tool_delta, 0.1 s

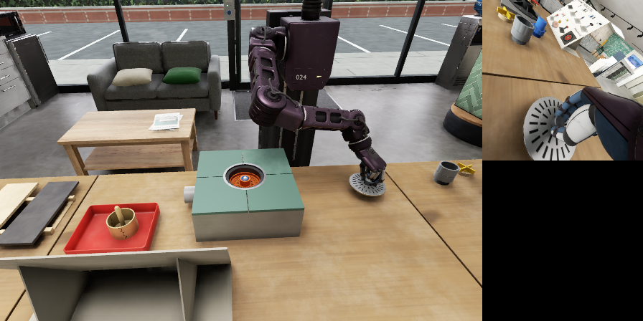R 400 527 643, 0 100 0, 71 0 -70, 14, tips 13 24 104, 20 51 105, 4 51 105, -8 36 47, -18 35 43. Base. Camera 567, -1 57 82, 100 1 0

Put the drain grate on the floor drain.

R499500481500500500486t502520493i498488496m500490494r500499501l500500500 B500500500
